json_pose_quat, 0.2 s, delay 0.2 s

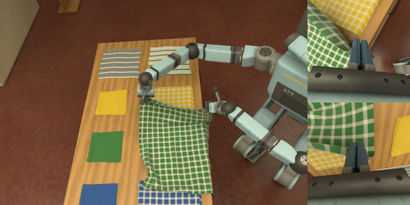R 658 -645 177, 10 -4 -99, 72 -69 10, 2. L 450 -353 183, -10 -78 -61, -87 36 -33, 2. Camera 1197 166 1433, -35 -49 -80, -72 69 -10
{"right": {"position": [0.658, -0.645, 0.177], "rotation": [0.036, 0.919, 0.391, 0.037], "gripper": 0.002}, "left": {"position": [0.450, -0.353, 0.183], "rotation": [0.259, 0.439, -0.784, 0.354], "gripper": 0.002}}

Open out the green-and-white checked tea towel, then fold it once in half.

{"right": {"position": [0.619, -0.682, 0.109], "rotation": [0.003, 0.923, 0.384, 0.006], "gripper": 0.003}, "left": {"position": [0.414, -0.387, 0.114], "rotation": [0.314, 0.449, -0.767, 0.334], "gripper": 0.003}}
